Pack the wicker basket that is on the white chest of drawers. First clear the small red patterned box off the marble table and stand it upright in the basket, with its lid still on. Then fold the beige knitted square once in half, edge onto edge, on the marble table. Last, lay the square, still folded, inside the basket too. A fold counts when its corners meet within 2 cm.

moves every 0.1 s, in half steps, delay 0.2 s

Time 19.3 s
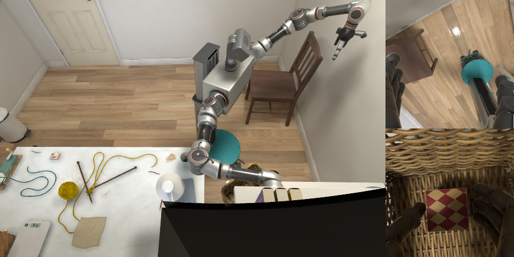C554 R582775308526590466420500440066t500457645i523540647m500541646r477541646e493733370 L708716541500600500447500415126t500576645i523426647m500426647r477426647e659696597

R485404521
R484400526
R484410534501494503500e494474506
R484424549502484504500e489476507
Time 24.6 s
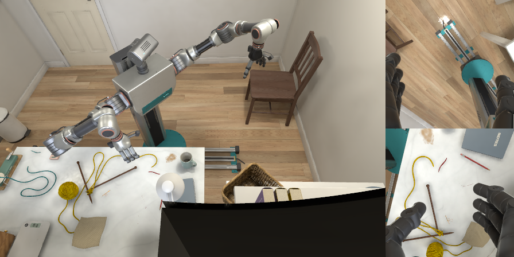C554 R403741391513599505540500408067t500457645i523540647m500541646r477541646e317721394 L572716506500600500428500430126t500576645i523426647m500426647r477426647e537696571

B490491497
B496496498
hold
hold
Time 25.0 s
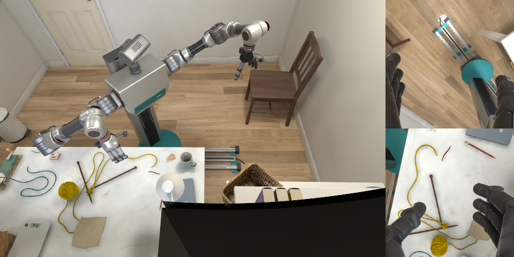C554 R393741391513599505539500408067t500457645i523540647m500541646r477541646e309721395 L563716504500600500428500431126t500576645i523426647m500426647r477426647e530696570

hold
hold
hold
hold
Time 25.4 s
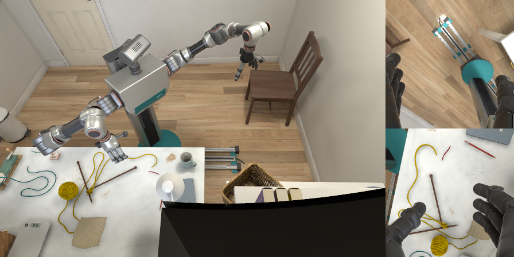C554 R394741391513599505539500408067t500457645i523540647m500541646r477541646e310721395 L564717504500600500428500431126t500576645i523426647m500426647r477426647e531696570

hold
hold
hold
hold
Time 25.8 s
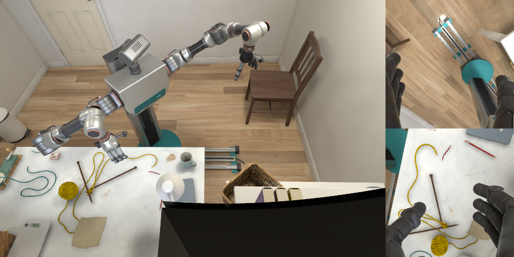C554 R393741391513599505539500408067t500457645i523540647m500541646r477541646e309721395 L564717503500600500427500431126t500576645i523426647m500426647r477426647e531696570

Rt500497501i500507501m500504501r500507501
Rt500487503i500526500m500513502r500526500
Rt500479503i500547492m500524502r500536497
Rt500472499i500544488m500527499r500548485
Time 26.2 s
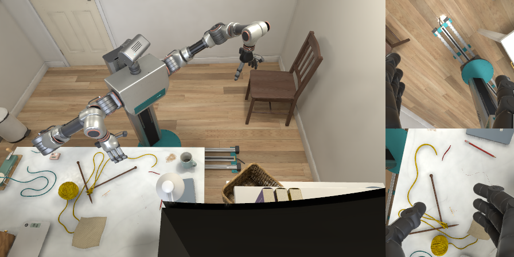C554 R393741391513599505539500408071t500455645i523545647m500543647r477545647e309721395 L563716503500600500427500431126t500576645i523426647m500426647r477426647e531696570

Rt500479498i500535483m500520498r500537483
Rr500521488
Rt500494498i500510492m500504499r500510492
Rt500497499
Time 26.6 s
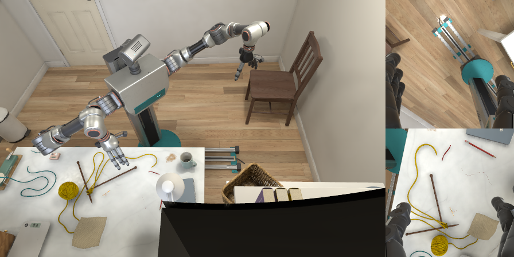C554 R393741391513599505539500408126t500428646i523596635m500572647r477597634e309721395 L563716504500600500427500431126t500576645i523426647m500426647r477426647e531696570

Rt500500499m500498500r500502498
R493504493500496500500t500507500m500493500
R484508481499490502500t500512500m500489500
R466516460497480505500t500511500m500489500
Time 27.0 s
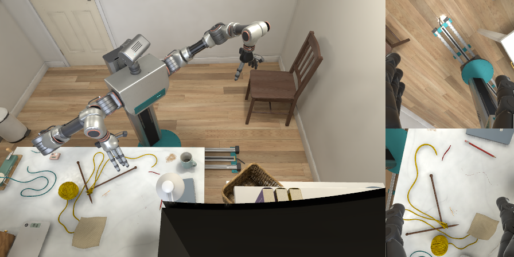C554 R393741391513599505539500408126t500426645i523602629m500572647r477602629e309721396 L564716504500600500427500431126t500576645i523426647m500426647r477426647e531696570

R448524440494468506500t500509499m500490499
R439530427493460507500t500507499m500490499
R433532422493458507500t500506500m500489500
R433534422492458509500t500506500m500488500
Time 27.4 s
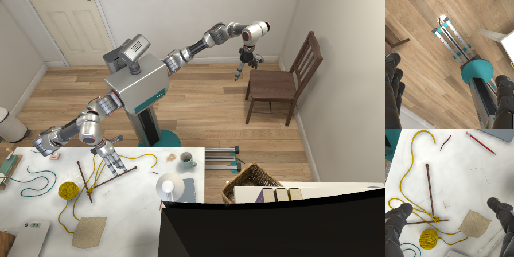C554 R384745381509600505556499417101t500439645i523602629m500558647r477602629e305727397 L564716504500600500427500431126t500576645i523426647m500426647r477426647e531696570

R433534422492458509500t500507500m500488500
R432538423493458507500t500508500m500488500e477520514
R430544422494458506500t500509500m500488500
R432548423495458504500t500509500m500488500
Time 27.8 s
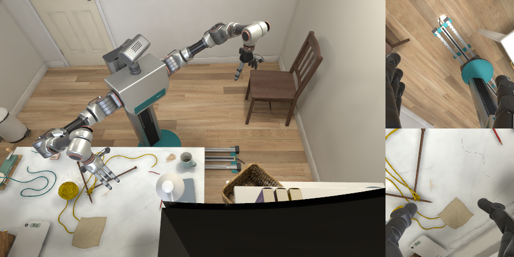C554 R370752364502600502579500439081t500446645i523602629m500544647r477602629e300733399 L564716504500600500427500431126t500576645i523426647m500426647r477426647e531696570

R436554425496460502500t500509500m500488500
R437554426497462501500t500509500m500488500
R437552426497462501500t500509500m500489500
R440550430497462501500t500511500m500495500
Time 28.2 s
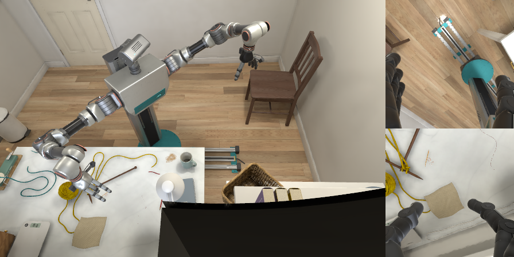C554 R356763347500600501594500465057t500455645i523602629m500530647r477602629e297738401 L563716503500600500427500431126t500576645i523426647m500426647r477426647e531696570

R442550434497464501500t500512500m500496500
R456538450497472501500t500512500
R473524467497482501500t500513500
R487510483t500503499i500500501m500494499
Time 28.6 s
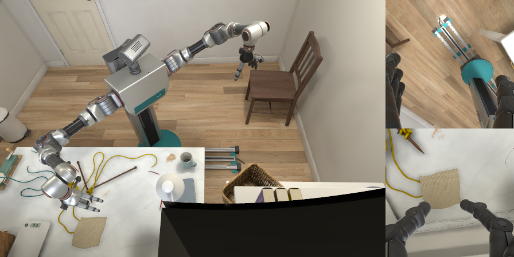C554 R343774333500600501600500492037t500467645i523602629m500522647r477602629e297739401 L563716503500600500427500431126t500576645i523426647m500426647r477426647e531696570

Rt500502500i500501500m500499500
R500500500t500502499m500499499
Rt500508498i500497502m500493497r500498502
R501502498t500504500i500499500m500501500r500501500
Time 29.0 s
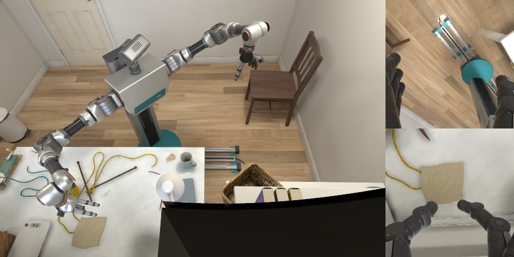C554 R340776329500600500600500497027t500474645i523603628m500518646r477602629e297739401 L564716504500600500427500431126t500576645i523426647m500426647r477426647e531696570

R506522494t500502500i500501499m500498500r500500501
R512550488501498503500t500500501i500502498m500505502r500501499
R517574484
R521590480501500503500i500504496r500501499
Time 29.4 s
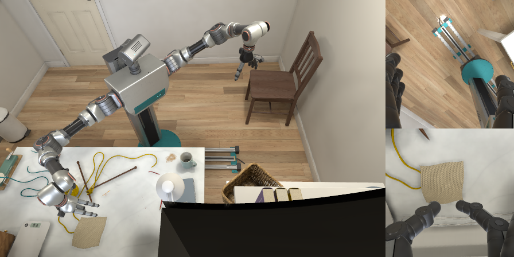C554 R341779329500600500600500497021t500478645i523599633m500517646r477602630e298739400 L563716504500600500427500431126t500576645i523426647m500426647r477426647e531696570

R522600479498500503500i500503498
R522602479498498503500i500505496e525500482 Le500502500
R522602479
R521596478499500502500
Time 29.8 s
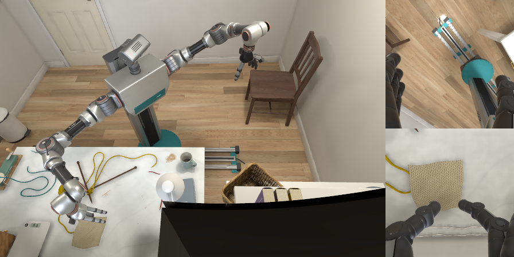C554 R346799324497600501600503498025t500478645i523599632m500520647r477603629e303740396 L563716503500600500427500431126t500576645i523426647m500426647r477426647e531696570

R519588481499500502500
R517572484499498502500
R510544492497498501500
hold
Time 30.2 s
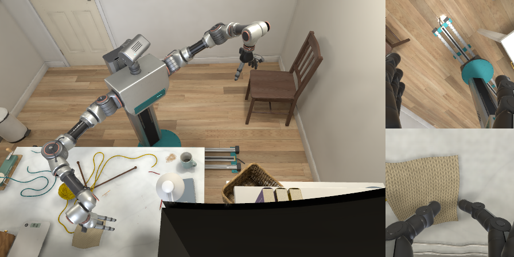C554 R350819320495600501600505498025t500478645i523601630m500520647r477603629e311742391 L564716503500600500427500431126t500576645i523426647m500426647r477426647e531696570

hold
hold
R501512498
R499524497
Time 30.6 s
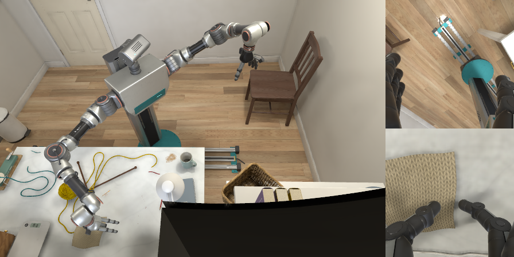C554 R351823319495600500600505499025t500478645i523601630m500520647r477603629e312743391 L563716504500600500427500431126t500576645i523426647m500426647r477426647e531696570

R498528499
R497530501
R497528501
R497526501
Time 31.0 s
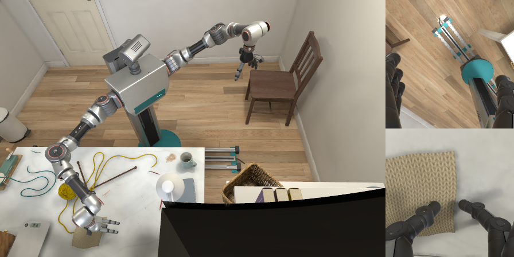C554 R351829319495600500600505499025t500478645i523601630m500520647r477603629e313744390 L563716503500600500427500431126t500576645i523426647m500426647r477426647e531696570

Re505498496
R500504500
hold
hold
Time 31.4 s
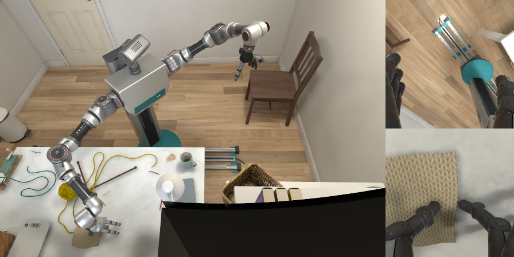C554 R350832319495600500600505499025t500478645i523601630m500520647r477603629e314744390 L563716503500600500427500431126t500576645i523426647m500426647r477426647e531696570

Rt500503500m500497500
Rt500505500m500495500
Rt500505500m500495500
Rt500505500m500495500
Rt500505500m500494500
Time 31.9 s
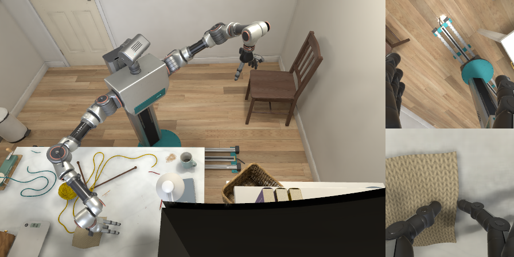C554 R350832319495600500600505499019t500481645i523601630m500517647r477603629e314744390 L563716504500600500427500431126t500576645i523426647m500426647r477426647e531696570

R500502500t500505500m500494500
Rt500506500m500494500
Rm500493499
Rt500506500m500492499
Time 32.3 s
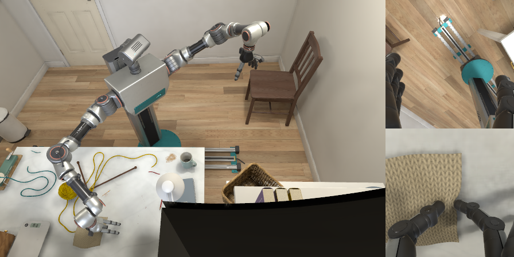C554 R350832319495600500600505499010t500485645i523601630m500512648r477603629e314744390 L564716504500600500427500431126t500576645i523426647m500426647r477426647e531696570

Rt500506500m500492499
Rt500506500m500493499
Rt500501499m500492498
Rt500505498m500491496r500499501
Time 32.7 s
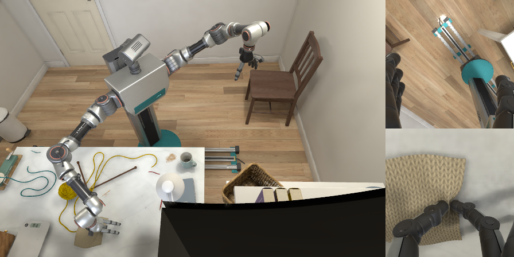C554 R350832319495600500600505499002t500490646i523601630m500508648r477603629e314744390 L563716504500600500427500431126t500576645i523426647m500426647r477426647e531696570

Rt500509496i500499501m500486493r500495504
Rt500512495i500495504m500482491r500494505
Ri500492506r500494505
Ri500493505r500494505
R498502499i500493505m500483492r500494505
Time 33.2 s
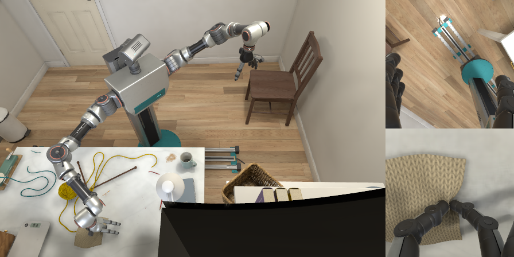C554 R350832319495600500600505499000t500490646i523598633m500507648r477598633e314744390 L564716504500600500427500431126t500576645i523426647m500426647r477426647e531696570

R493488500501500494500i500493504r500493505
R486472501501500487500i500493504r500493504
R477458500500500481500i500493504r500496503
R468450502499500478500i500493504r500495503
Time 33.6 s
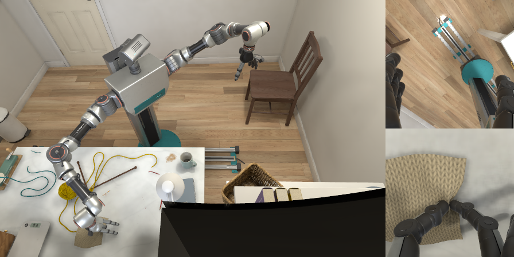C554 R349830319498600500600502499000t500490646i523589639m500507648r477591639e311744391 L564717503500600500427500431126t500576645i523426647m500426647r477426647e531696570

R457454504500500474500i500493504r500495503
R445466506501500472500i500494503r500498501
R436480505501502472500r500498501
R436492505502500471500
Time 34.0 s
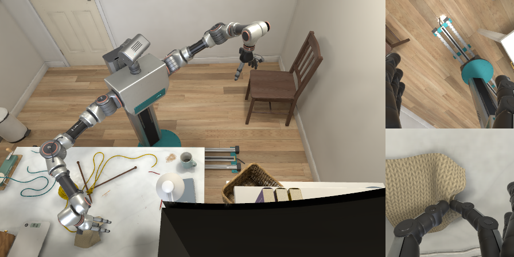C554 R342820320515599500599485499000t500490646i523581644m500507648r477585642e300744399 L564716504500600500427500431126t500576645i523426647m500426647r477426647e531696570

R436510505500500469500r500498501
R440524503500500469500
R447534503500500474500r500498501
R460536501500500481500
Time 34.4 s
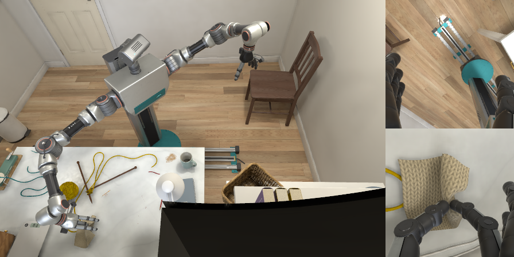C554 R328820321537593500593463499000t500490646i523578645m500507648r477583643e294745403 L563716504500600500427500431126t500576645i523426647m500426647r477426647e531696570

R469532500500500488500
R478524498500500493500r500499500
R488514500
Rr500499500
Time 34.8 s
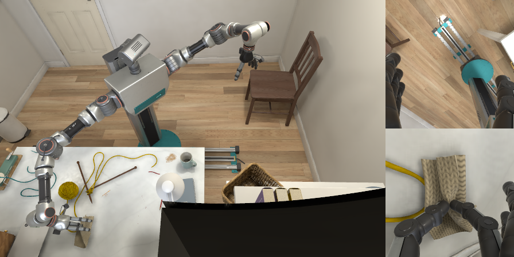C554 R320827321549587500587451499000t500490645i523578645m500508648r477582644e297746401 L563716503500600500427500431126t500576645i523426647m500426647r477426647e531696570

Rr500497501
hold
hold
hold
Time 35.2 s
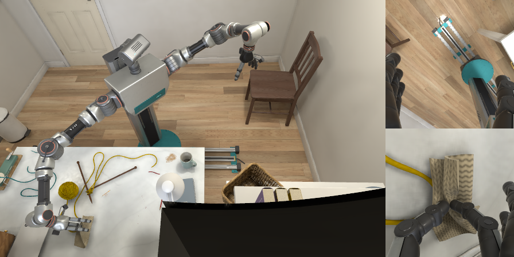C554 R319828321549587500587451499000t500491645i523578645m500508648r477579644e297746401 L563716504500600500427500431126t500576645i523426647m500426647r477426647e531696570

hold
hold
hold
hold
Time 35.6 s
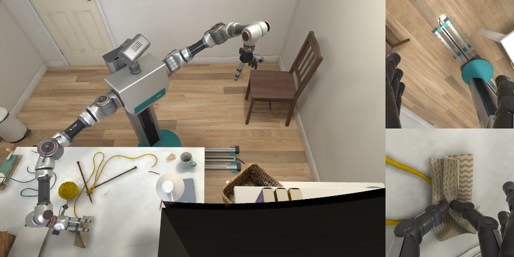C554 R319828321549587500587451499000t500491645i523578645m500508648r477578645e297746401 L563716503500600500427500431126t500576645i523426647m500426647r477426647e531696570

hold
hold
hold
hold
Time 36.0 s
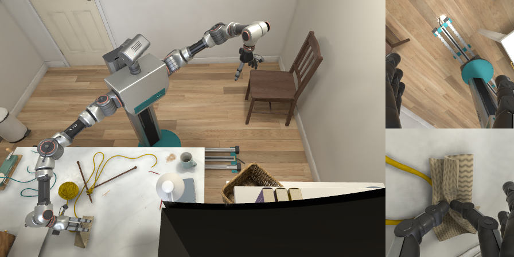C554 R319828321549587500587451499000t500491645i523578645m500508648r477578645e297746401 L563716503500600500427500431126t500576645i523426647m500426647r477426647e531696570

hold
hold
hold
hold
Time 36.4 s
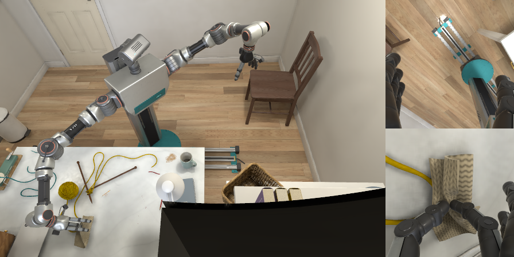C554 R319828321549587500587451499000t500491645i523578645m500508648r477578645e297746401 L563716503500600500427500431126t500576645i523426647m500426647r477426647e531696570

hold
hold
hold
hold
hold
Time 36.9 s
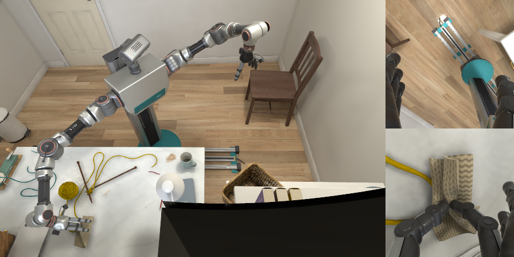C554 R319828321549587500587451499000t500491645i523578645m500508648r477578645e297746401 L563716503500600500427500431126t500576645i523426647m500426647r477426647e531696570

hold
hold
hold
hold
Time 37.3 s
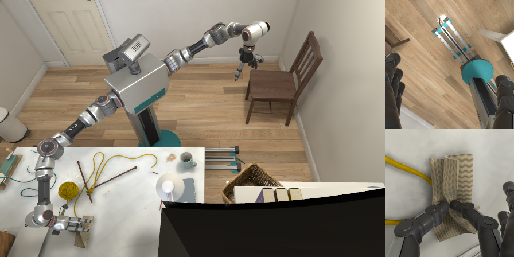C554 R319828321549587500587451499000t500491645i523578645m500508648r477578645e297746401 L563716504500600500427500431126t500576645i523426647m500426647r477426647e531696570

hold
hold
hold
hold
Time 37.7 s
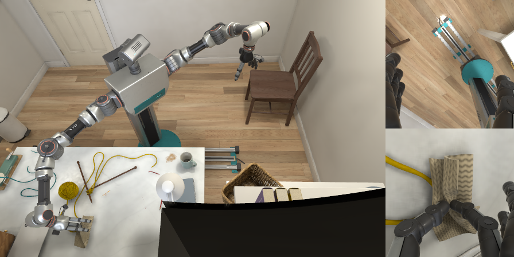C554 R319828321549587500587451499000t500491645i523578645m500508648r477578645e297746401 L563716503500600500427500431126t500576645i523426647m500426647r477426647e531696570

hold
hold
hold
hold
